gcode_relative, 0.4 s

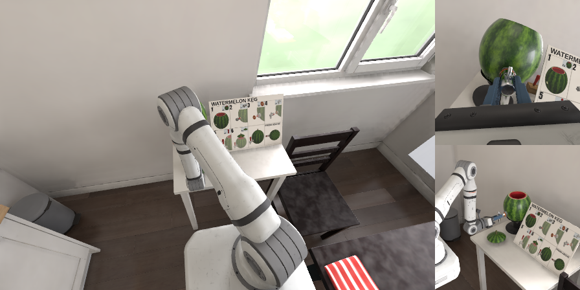R 597 163 166, 100 0 0, 0 -91 42, 25. Base. Head -10 50. Camera 0 137 837, 63 -11 -76, -17 -98 0

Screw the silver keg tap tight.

G91 G1 X0.0 Y0.0 Z0.0 A2.3 B0.0 C0.0 S0.4
